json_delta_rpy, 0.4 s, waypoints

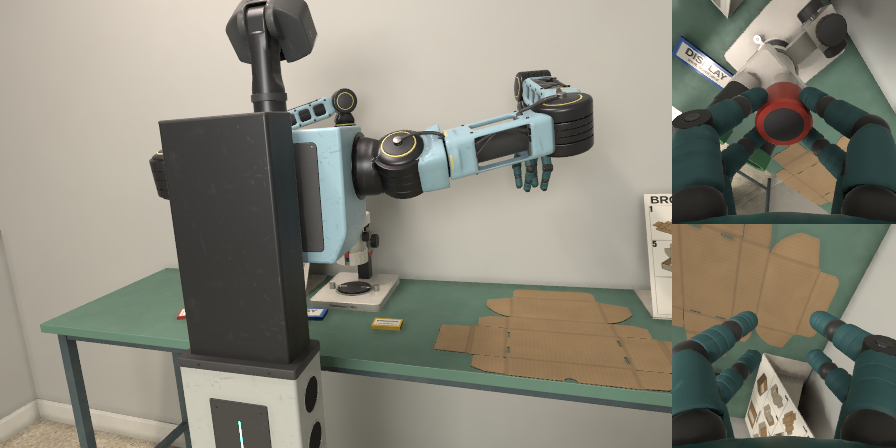R 440 -466 1099, 0 0 -100, 96 27 0, 40, tips 19 -28 131, 19 28 131, -19 28 131, -19 -28 131. L 498 -2 1104, 1 0 -100, 73 -69 1, 23, tips 19 20 131, 19 -20 130, -19 -21 130, -19 21 131. Base. Camera -748 -400 1262, 92 33 -20, 32 -94 -7

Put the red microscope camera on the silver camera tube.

{"right": {"position": {"x": 0.1, "y": -0.2, "z": -0.1}, "index": {"index_x": 0.0, "index_y": 0.7, "index_z": 0.2}, "middle": {"middle_x": 0.0, "middle_y": -0.1, "middle_z": 0.4}, "ring": {"ring_x": 0.0, "ring_y": 0.2, "ring_z": 0.0}}, "left": {"position": {"x": 0.0, "y": -0.1, "z": -0.5}, "rotation": {"roll": 0.0, "pitch": 0.0, "yaw": -3.6}, "grip": 0.25, "thumb": {"thumb_x": 0.0, "thumb_y": 3.4, "thumb_z": 0.0}, "index": {"index_x": 0.0, "index_y": -3.4, "index_z": 0.1}, "middle": {"middle_x": 0.0, "middle_y": -3.4, "middle_z": 0.0}, "ring": {"ring_x": 0.0, "ring_y": 3.5, "ring_z": 0.1}}, "base": {"forward": 0.1, "left": -0.4, "turn_left": 0.0}}
